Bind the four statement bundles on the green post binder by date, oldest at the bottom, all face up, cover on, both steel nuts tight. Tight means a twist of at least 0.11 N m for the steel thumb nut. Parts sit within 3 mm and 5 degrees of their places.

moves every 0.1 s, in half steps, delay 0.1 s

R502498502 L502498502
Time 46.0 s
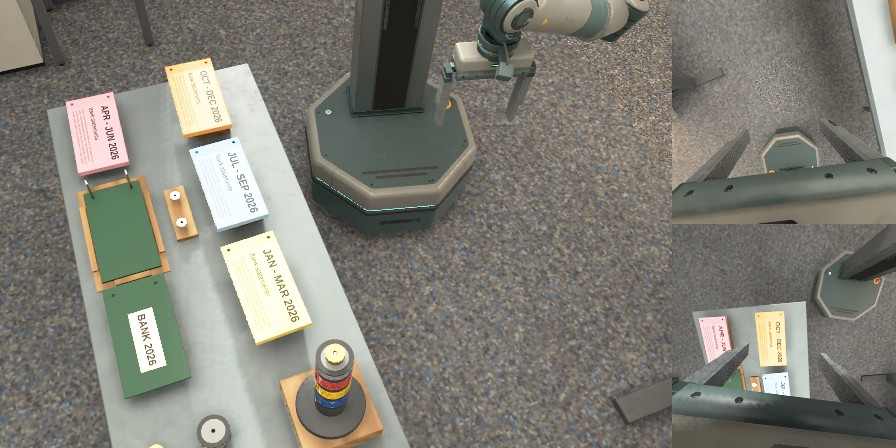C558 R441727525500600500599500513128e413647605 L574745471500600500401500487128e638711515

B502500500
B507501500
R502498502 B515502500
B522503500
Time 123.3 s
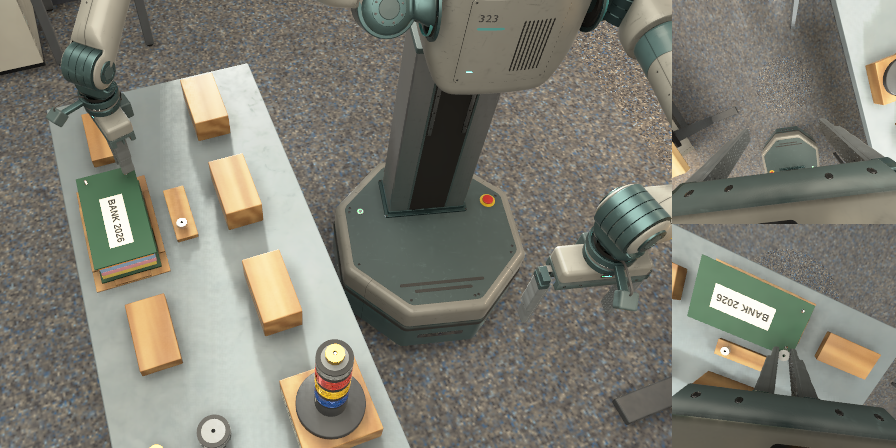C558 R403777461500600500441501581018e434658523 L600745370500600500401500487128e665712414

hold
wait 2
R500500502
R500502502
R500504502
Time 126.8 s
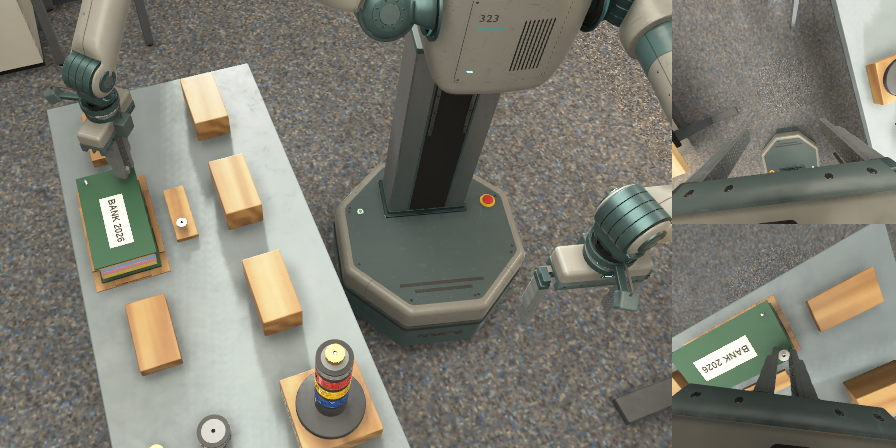C558 R402781461500600500535501593019e435653512 L600745370500600500401500487128e665711414

R502500502500644500500e518470427
R502500502500644498500
R502500502500646500500e520476425
R500500502500644500500
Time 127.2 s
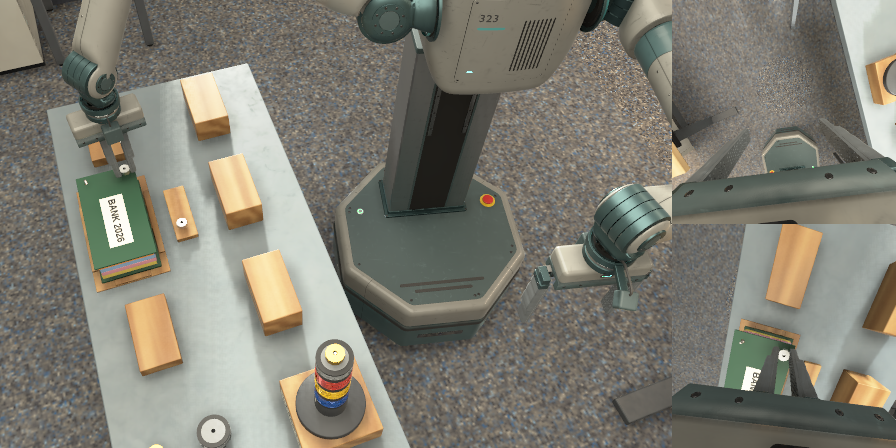C558 R402781461500600500592500538019e439647501 L600745370500600500401500487128e665711414

R500500502500642500500
R500500502500636500500e509494458
R500500502500600500500
R500500502500558500500
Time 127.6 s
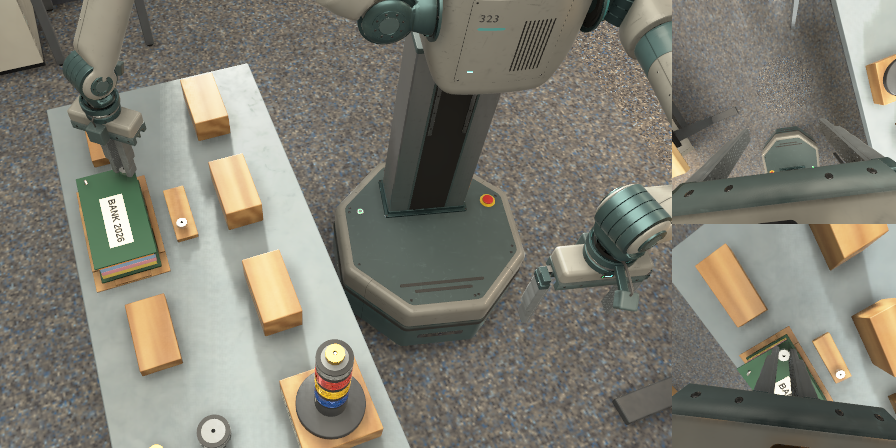C558 R402781461500600500592500460019e442644492 L600745370500600500401500487128e665711414

hold
hold
hold
hold
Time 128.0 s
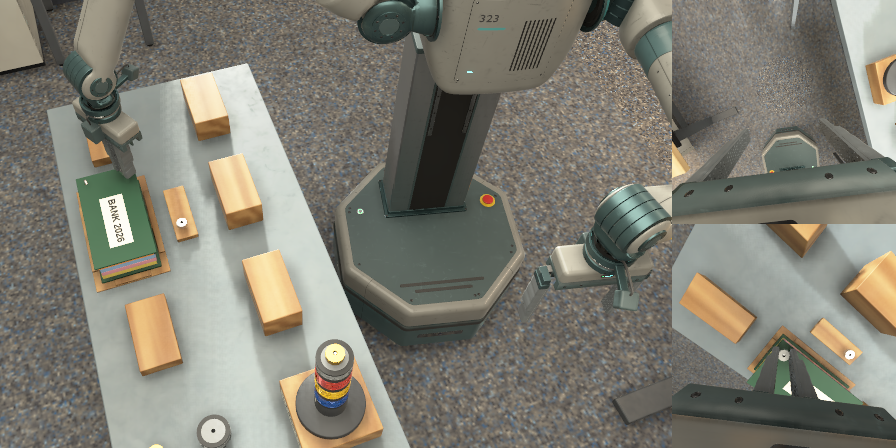C558 R402781461500600500578500438019e442644491 L600745370500600500401500487128e665711414

R500500502500514500500e494506503
R500502502500534500500e495508505
R500502502500568500500e494508503
R500502502500598500500e494508503
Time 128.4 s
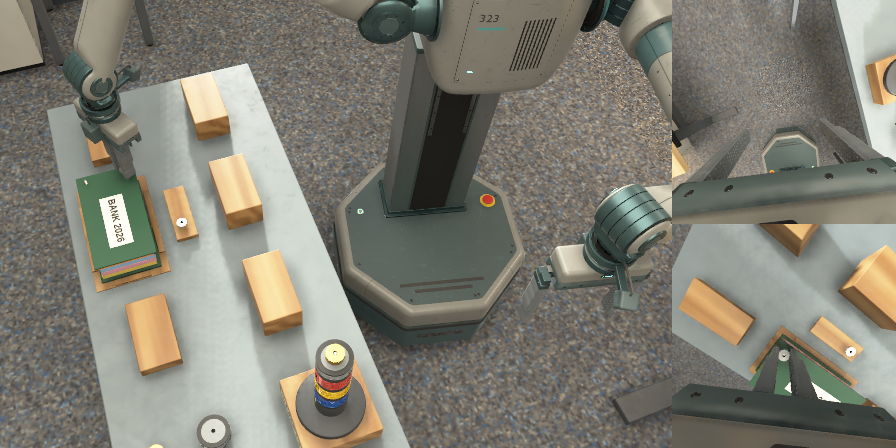C558 R402781461500600500573500432019e442644491 L600745370500600500401500487128e665711414

R500502500498620500500e496506499
R500502500498630500500e496506501
R500502502498634500500e496506499
R498502502498636500500e497506496
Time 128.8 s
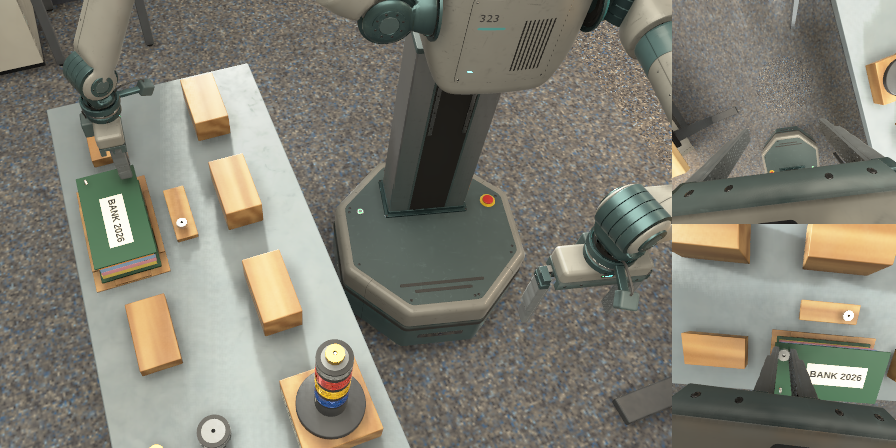C558 R402781461499600500522500402019e441644492 L600745370500600500401500487128e665711414

R498502502498636500500e496506499
R498500502498636500500e496506501
R498500502498636500500e496506501
R498500502498636500500e498504498
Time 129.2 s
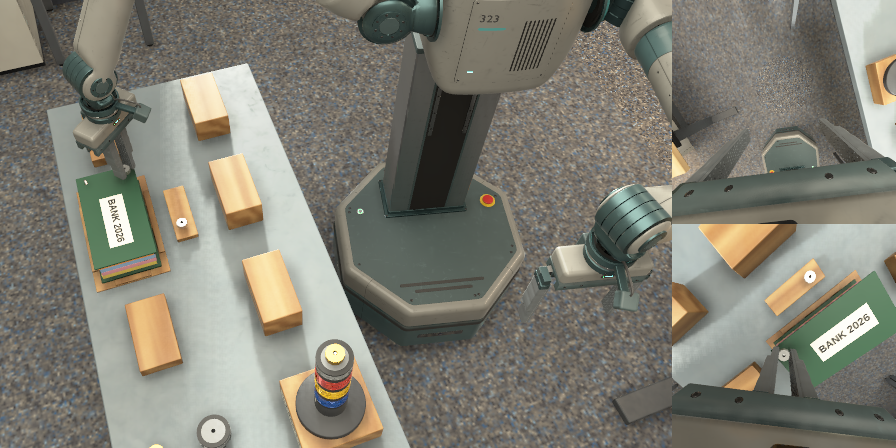C558 R402781461500600500448500415019e441644492 L600745370500600500401500487128e665711414

R501500504498636500500e498504498
R499500504500636500500e497504496
R501500504500636500500e499502490
R501500504500638500500
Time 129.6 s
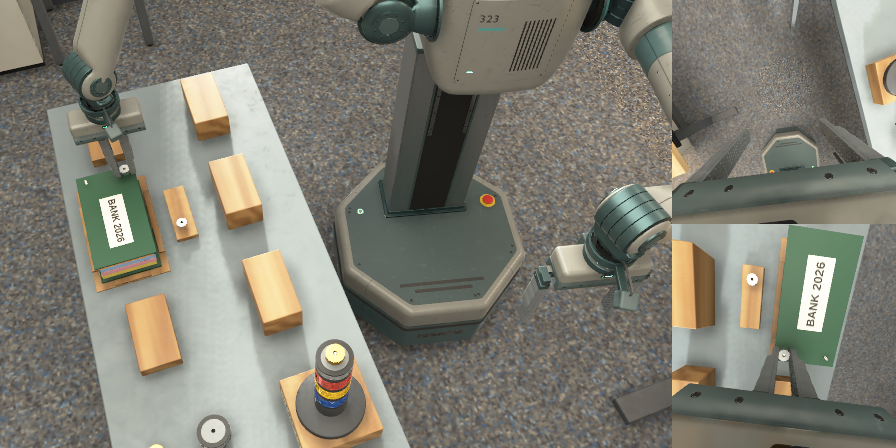C558 R402781461500600500403500475019e441644492 L600745370500600500401500487128e665711414

R501500504500620500500
R501500504500580500500
hold
hold
